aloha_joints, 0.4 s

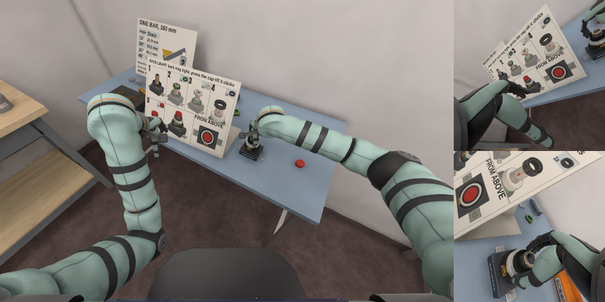R joints 56 37 -59 92 56 -84 86, 548 -103 947, 0 1 -100, 100 5 0, 52, tips 13 7 104, 18 71 105, 4 71 105. L joints 28 -7 6 129 56 -156 62, 432 193 1064, 0 0 -100, -100 0 0, 81, tips 13 10 103, 18 -89 104, 3 -90 105. Torso joints 341. Base. Head 0 50. Camera 90 -1 1464, 61 0 -79, 0 -100 0
[0.491, -0.128, 0.101, 2.255, 0.978, -2.714, 1.084, 1.00, 0.013, 0.010, 0.103, 0.018, -0.089, 0.104, 0.003, -0.090, 0.105, 0.972, 0.639, -1.027, 1.598, 0.983, -1.460, 1.506, 0.64, 0.013, 0.007, 0.104, 0.018, 0.071, 0.105, 0.004, 0.071, 0.105, 0.341, 0.000, 0.000, 0.000, -0.002, 0.873]

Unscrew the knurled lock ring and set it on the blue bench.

[0.491, -0.128, 0.101, 2.256, 0.978, -2.715, 1.084, 1.00, 0.013, 0.010, 0.103, 0.018, -0.089, 0.104, 0.003, -0.090, 0.105, 0.976, 0.403, -0.935, 1.434, 1.043, -2.087, 2.279, 0.64, 0.013, 0.007, 0.104, 0.018, 0.071, 0.105, 0.004, 0.071, 0.105, 0.341, 0.000, 0.000, 0.000, -0.001, 0.873]
